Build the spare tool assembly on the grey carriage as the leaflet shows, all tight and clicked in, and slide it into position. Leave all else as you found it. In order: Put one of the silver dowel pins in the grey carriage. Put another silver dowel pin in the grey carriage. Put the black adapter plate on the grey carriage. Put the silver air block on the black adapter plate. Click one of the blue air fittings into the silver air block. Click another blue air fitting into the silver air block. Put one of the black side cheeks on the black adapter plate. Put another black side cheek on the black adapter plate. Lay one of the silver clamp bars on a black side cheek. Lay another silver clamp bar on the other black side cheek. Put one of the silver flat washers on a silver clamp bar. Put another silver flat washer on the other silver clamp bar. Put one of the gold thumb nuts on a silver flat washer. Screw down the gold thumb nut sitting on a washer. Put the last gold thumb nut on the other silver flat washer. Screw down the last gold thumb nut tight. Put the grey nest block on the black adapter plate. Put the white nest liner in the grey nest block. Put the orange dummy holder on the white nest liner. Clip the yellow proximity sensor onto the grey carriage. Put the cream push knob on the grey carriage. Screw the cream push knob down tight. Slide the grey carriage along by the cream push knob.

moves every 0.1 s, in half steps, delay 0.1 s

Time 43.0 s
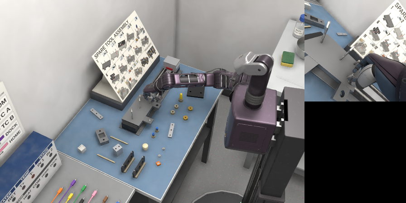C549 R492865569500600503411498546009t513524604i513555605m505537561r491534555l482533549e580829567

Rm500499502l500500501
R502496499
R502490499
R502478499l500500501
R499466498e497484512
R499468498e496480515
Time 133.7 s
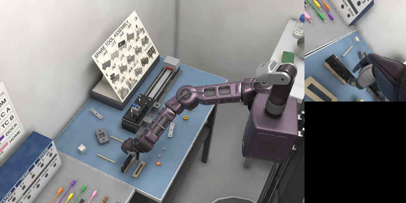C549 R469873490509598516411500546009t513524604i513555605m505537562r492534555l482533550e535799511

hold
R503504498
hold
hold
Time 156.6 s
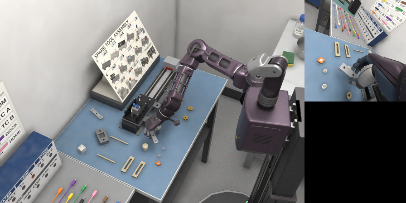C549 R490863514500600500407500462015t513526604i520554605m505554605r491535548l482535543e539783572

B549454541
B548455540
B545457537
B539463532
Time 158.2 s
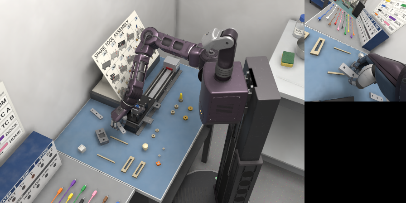C549 R457864525500600500415500447015t513526604i520554605m505554605r491535548l482535543e497783590

R520468524500480500500e524470533
R530450537498470501500
R537442543500464500500e550452553
R538438545501460502500e556450553
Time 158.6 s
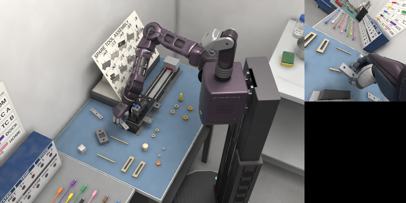C549 R461857530500600500424499435015t513526604i520554605m505554605r491535548l482535543e504775598

R537444543500462500500e555452547
R536454541500466500500e548454533
R532468537500470500500e541466527
R524492527500476500500e530494520
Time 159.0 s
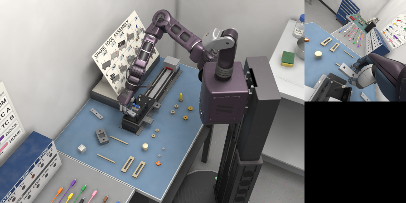C549 R469846540499600500445499417015t513526604i520553605m505554605r491535548l482535543e514767606

R515512516500482500500e520518518
R509516505500488500500e507522508
Re504506505
hold
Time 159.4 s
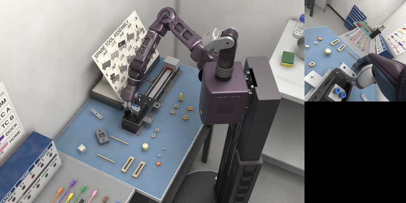C549 R471848543498600499452498412015t513526604i520553605m505554605r491535548l482535543e516769608

hold
hold
hold
hold
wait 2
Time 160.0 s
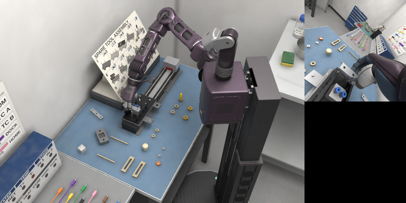C549 R471848543498600499452499412015t513526604i520553605m505554605r491535548l482535543e516769608

R503500497
hold
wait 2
R501502497499500498500
R501506497497502499500
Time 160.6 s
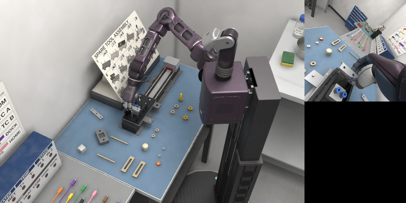C549 R471848543499600499452499412015t513526604i520553605m505554605r491535548l482535543e516769608

R501506497e503516503
R503506497e507520506
R503506497e507520506
R503508497e503518503
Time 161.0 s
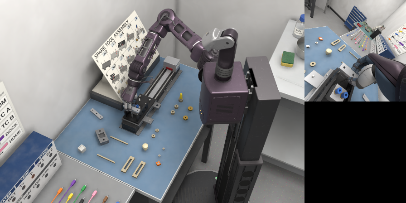C549 R471850542499600498452498412015t513526604i520553605m505554605r491535548l482535543e517772609

R501510497e504514505
R501512497e501514502
R501512497e501512502
R501512497e500514500
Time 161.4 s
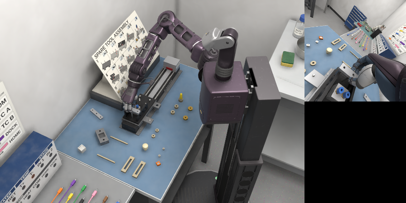C549 R471852542499600498452498412015t513526604i520553605m505554605r491535548l482535543e517775609

R502510499e503514503
R503508497e503514503
R501506497e501510504
R501508497e501512504
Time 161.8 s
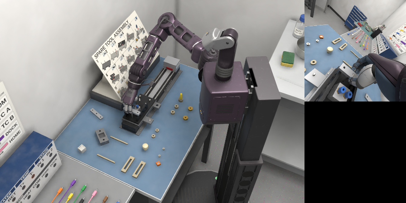C549 R471854542499600498452498413015t512526604i520553605m505554605r491535548l482535543e517778609

R501506497
R504508499
R504508499
R501512497e505514502
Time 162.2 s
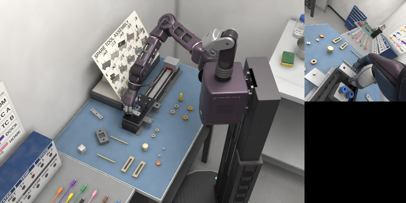C549 R471856542499600498452498412015t512526604i520553605m505554605r491535548l482535543e517779609

R501508497
hold
hold
R503500497
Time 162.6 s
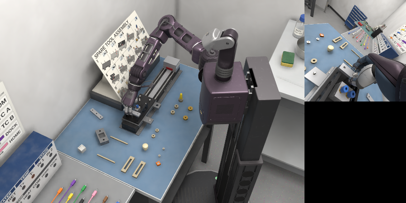C549 R471857542499600498452498413015t512526604i520553605m505554605r491535548l482535543e517781609

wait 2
Rt503517494i498490497r500501499
hold
Rt503513496i498493498m500494497
Rt501504499i500498499m500498499
Rt500499500i501501500m500501500r500499500
Rt500497500i501503500m500503500
hold
